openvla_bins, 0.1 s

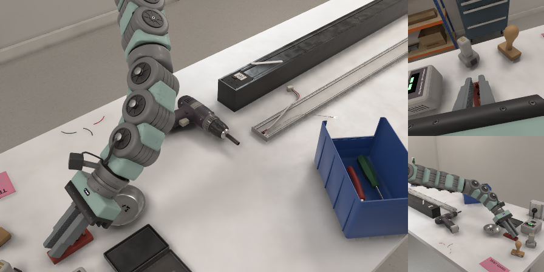R -287 212 820, -63 78 6, -61 -54 58, 14. Base. Camera 747, 1 -74 -68

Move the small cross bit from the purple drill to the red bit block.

128 128 128 128 128 128 33 128 128 128
